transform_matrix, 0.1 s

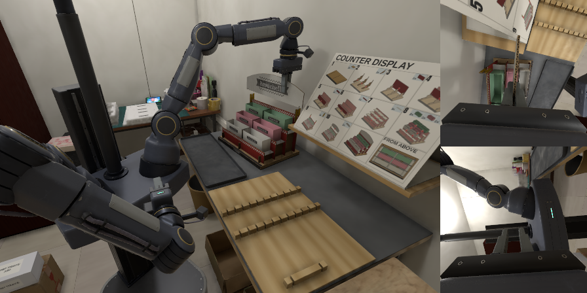R 278 2 190, -89 45 0, 0 0 -100, 22. L 342 602 348, -1 2 -100, -32 -95 -2, 3. Base. Camera 759 -250 585, -60 64 -47, 74 67 -4
right matrix: 0.455 -0.002 -0.891 0.278 0.891 -0.002 0.455 0.002 -0.002 -1.000 0.001 0.190; gripper: 0.022
left matrix: 0.949 -0.316 -0.007 0.342 -0.316 -0.949 0.021 0.602 -0.013 -0.017 -1.000 0.348; gripper: 0.003
base: 0.000 0.000 0.000

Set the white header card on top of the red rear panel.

right matrix: 0.454 -0.003 -0.891 0.278 0.891 -0.001 0.454 0.002 -0.002 -1.000 0.002 0.191
left matrix: 0.953 -0.302 -0.006 0.319 -0.302 -0.953 0.025 0.653 -0.013 -0.022 -1.000 0.341; gripper: 0.000
